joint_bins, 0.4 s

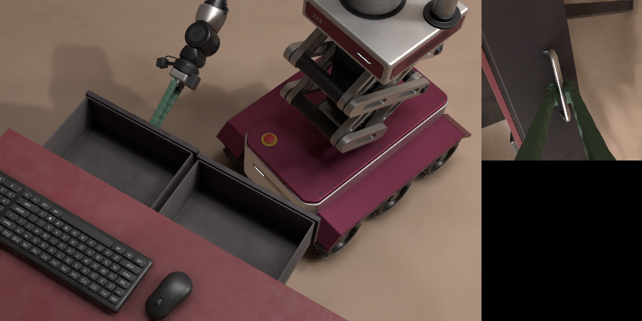R joints 86 112 59 103 -17 -10 -10, 596 -172 574, 86 28 -42, -40 -13 -91, 5. Torso joints 86. Camera 1134 773 2198, -34 -38 -86, -77 64 2

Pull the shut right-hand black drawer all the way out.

134 128 126 132 127 129 127 0 128
